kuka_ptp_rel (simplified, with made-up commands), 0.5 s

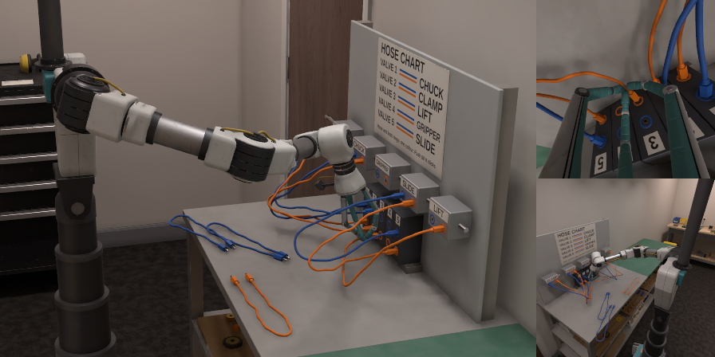R joints 73 26 -89 76 60 -71 29, 750 -138 56, 31 -3 -95, 86 44 26, 4, tips 0 -7 199, 12 1 197, -5 2 198. Torso joints 456. Base. Camera -142 -2156 1025, 27 90 -34, 96 -29 1

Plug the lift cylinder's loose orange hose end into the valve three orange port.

PTP_REL {A1 -0.09, A2 0.21, A3 -0.17, A4 0.49, A5 -0.68, A6 0.34, A7 -0.03}
GRIP(3.8)
SET_thumb({thumb_x 0.0, thumb_y -12.7, thumb_z 1.8})
SET_index({index_x 15.1, index_y 9.2, index_z 8.8})
SET_middle({middle_x -11.0, middle_y 6.4, middle_z 3.5})
